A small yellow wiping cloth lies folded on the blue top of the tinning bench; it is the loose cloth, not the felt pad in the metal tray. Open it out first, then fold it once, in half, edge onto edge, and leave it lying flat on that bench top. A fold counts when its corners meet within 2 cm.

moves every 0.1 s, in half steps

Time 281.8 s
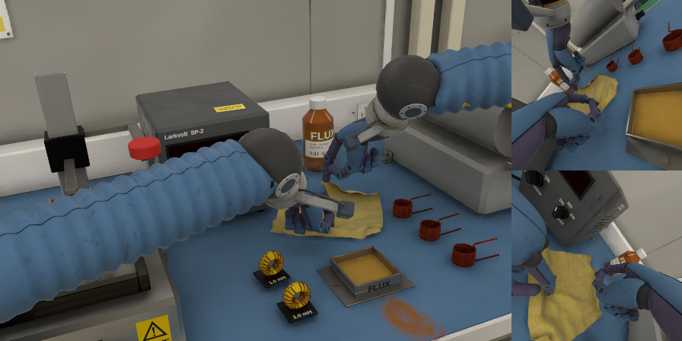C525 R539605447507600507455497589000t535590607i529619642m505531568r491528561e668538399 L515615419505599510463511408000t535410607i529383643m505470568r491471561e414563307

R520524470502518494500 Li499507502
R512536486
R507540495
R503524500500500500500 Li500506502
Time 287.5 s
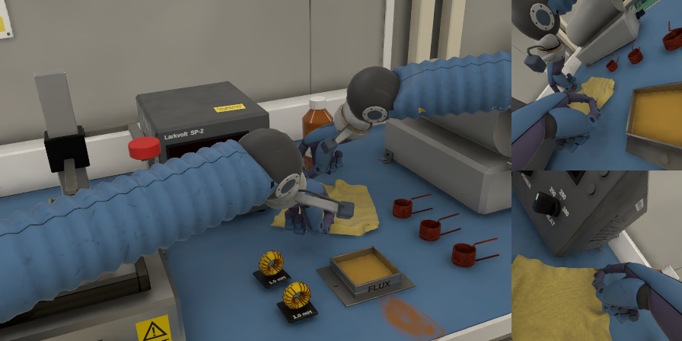C525 R526613464502600506440496580000t535590607i529615643m505531568r491528561e656544402 L515615419505599510464511407000t535410607i529380641m505470568r491471561e414563307

R495488512i499505499 Li500509503
R498476512500502500500i500507498 Li501510503
R499464507i500509497 Li501511503
R500458503i500510496
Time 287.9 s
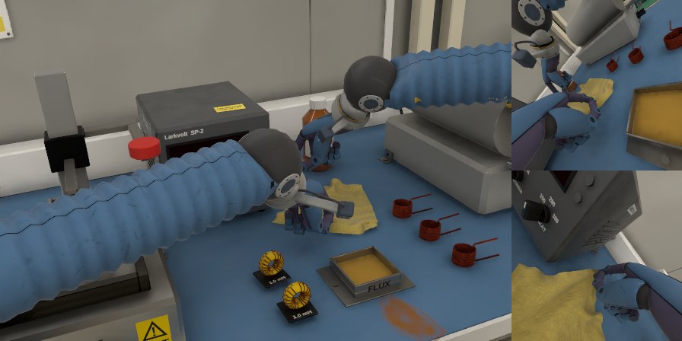C525 R525610466502600506440496580000t535590607i530613644m505531568r491528561e655543402 L515615419505599509464510407000t535410607i529379641m505470568r491471561e414563308

R500468500i499511495 Li501512504
Ri499513495 Li501513504
Ri499512495
hold
Ri499511496 Li501514505
Ri499511496
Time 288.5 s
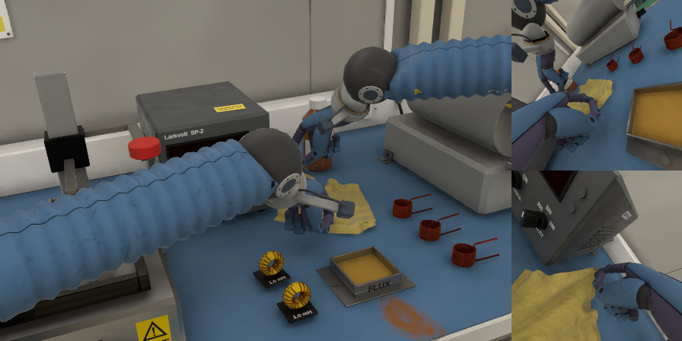C525 R525606466502600506440497580000t535590607i530617642m505531568r491528561e655541402 L515615419504599509464510407000t535410607i529380641m505470568r491471561e414563308

R504504493500500500500 Li502515505
R508514481500498500500i498511495
R513520475502496501500
R515518473502494501500 Li501515504
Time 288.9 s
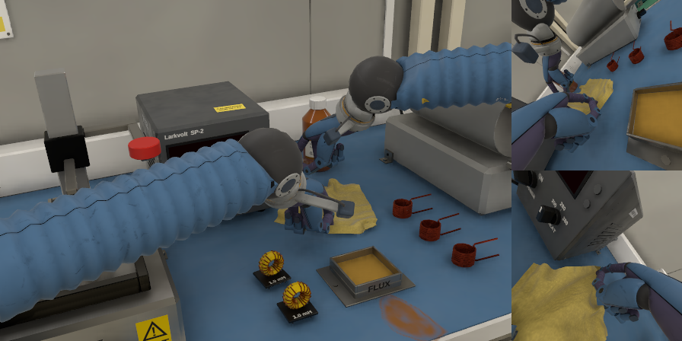C525 R527609463502600506439497579000t535590607i529623640m505531568r491528561e657543402 L515615419505599510464511407000t535410607i530381642m505470568r491471561e414563308

R516512474500492500500i499504498
R516508474500492500500i500501499 Li500513504
R516504477500492500500i500498501
R514500477500490500500i501495502
